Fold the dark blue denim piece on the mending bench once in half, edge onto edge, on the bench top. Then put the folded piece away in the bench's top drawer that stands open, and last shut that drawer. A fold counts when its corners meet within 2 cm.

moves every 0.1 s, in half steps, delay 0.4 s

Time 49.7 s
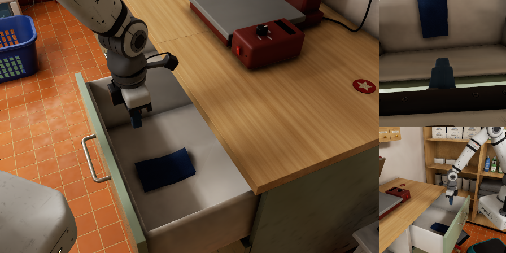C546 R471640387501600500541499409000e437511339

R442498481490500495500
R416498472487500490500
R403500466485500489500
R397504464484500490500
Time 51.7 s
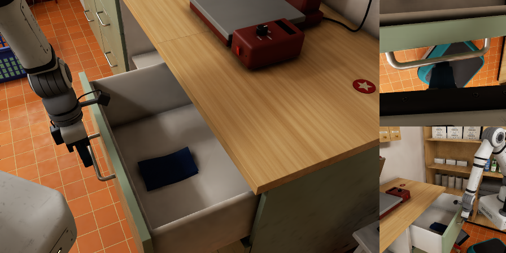C546 R444666379518597482540476411000e425522361

R590498542507496486500
R592498543508496485500
R592498543507496484500
R590498542507496484500
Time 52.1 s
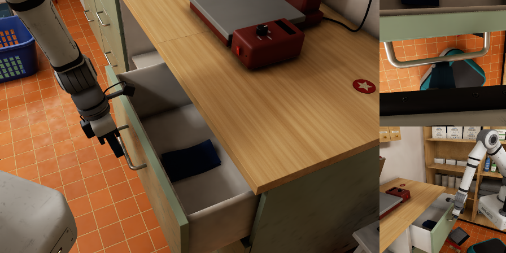C546 R462666387529595487540476411000e432525362

R583498540507496486500
R570496533505496488500
R552496524505498490500
R529496515
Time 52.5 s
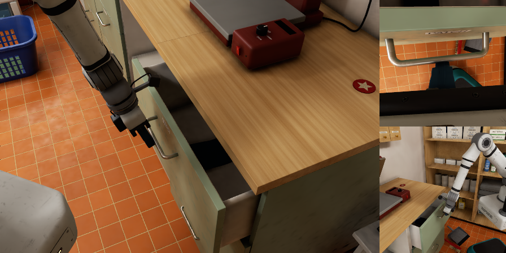C546 R481666396539592492540476411000e440530364

hold
hold
hold
R504498502
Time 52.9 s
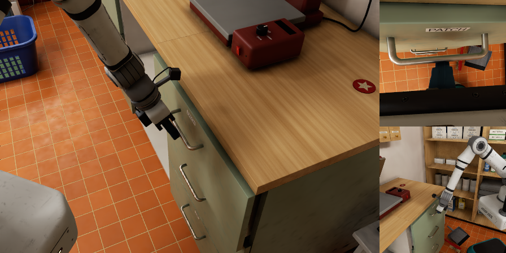C546 R495666402546588497539476411000e446534365

R507498505
R510498505
R512498505
R512498505
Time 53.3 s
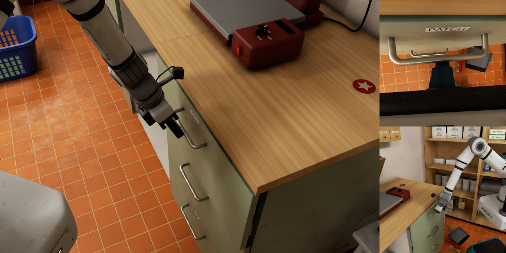C546 R496666403547588497539476411000e446534365

R512498505
R511498507
R512498505
R512498505
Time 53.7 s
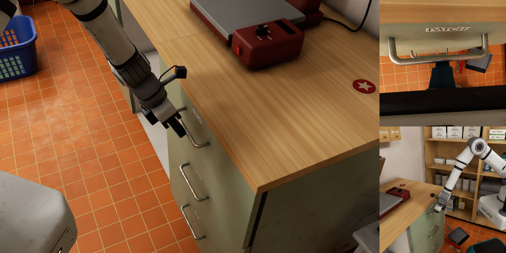C546 R498666404547588497539476411000e447535365

R512498505
R500498500
hold
hold
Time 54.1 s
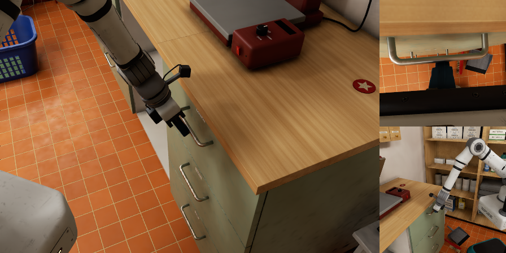C546 R500666405547588497539476411000e448536365

hold
hold
hold
R479496491
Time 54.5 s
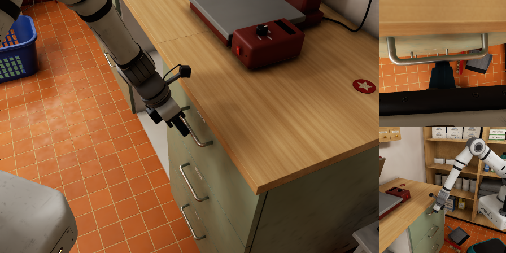C546 R500666405547588497539476411000e448536365

R458492481499498498540
R434480472500498500540
R429464469500500500540
R436444471500500500540
R445434473498500501540
R456438479498500501540
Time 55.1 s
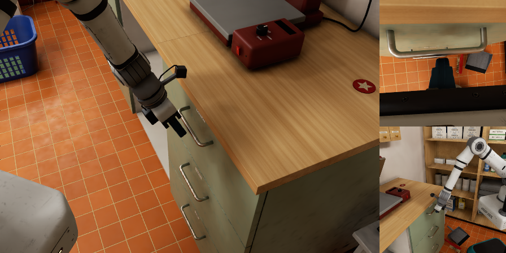C546 R497665403547588497540476411000e446534365

R466450484498502501540
R479472491500502500532
R493490495
hold
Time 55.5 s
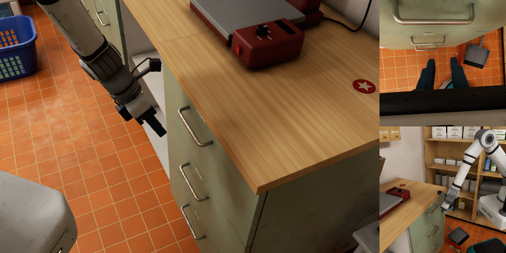C546 R483655397548588498540476412029e436523358

hold
hold
hold
hold
